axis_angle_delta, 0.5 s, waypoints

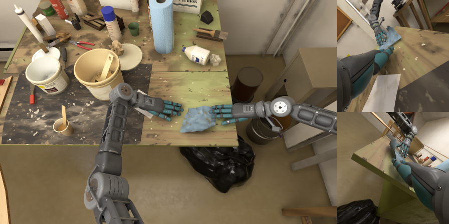R 571 -19 766, 13 19 -97, 12 97 21, 30, tips 55 104 75, 27 143 97, 5 154 101, -18 145 98. L 599 303 771, 11 -17 -98, 6 98 -17, 27, tips 56 -104 74, 25 -140 100, 3 -151 104, -18 -144 99. Base. Camera 193 232 1587, 46 4 -89, 1 -100 -4

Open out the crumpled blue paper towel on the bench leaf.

right position: -1.2 -1.2 -2.8; rotation: -0.96 0.29 0.06 6.8; gripper: 1.5; index: -0.1 -2.6 2.0; middle: 0.3 -2.9 2.3; ring: 0.0 0.0 0.0
left position: -0.8 0.7 1.7; rotation: 0.98 0.19 0.11 5.0; gripper: 0.1; thumb: 0.0 0.0 0.0; index: 0.2 2.5 1.8; middle: 0.2 2.8 2.0; ring: 0.0 -0.1 -0.1
